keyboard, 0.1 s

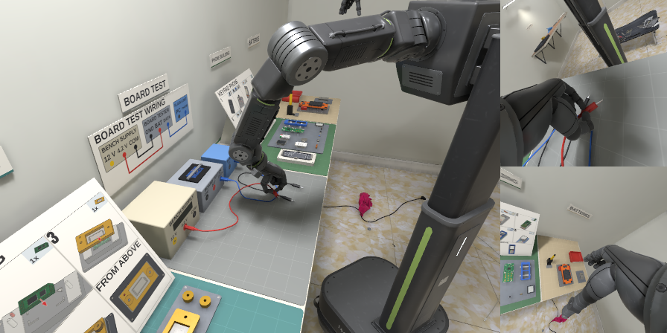R 407 77 1333, 0 100 0, -46 0 89, 81, tips 13 -10 103, 18 89 104, 3 89 105, -11 90 102, -24 88 86. L 71 536 726, 0 100 -1, -92 0 -39, 1, tips 15 -29 91, 15 -47 92, 6 -37 55, -8 -36 48, -18 -34 44. Base. Camera 596, 0 52 85, 100 1 0

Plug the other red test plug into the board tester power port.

L> a3 r1 s2 e4 x1
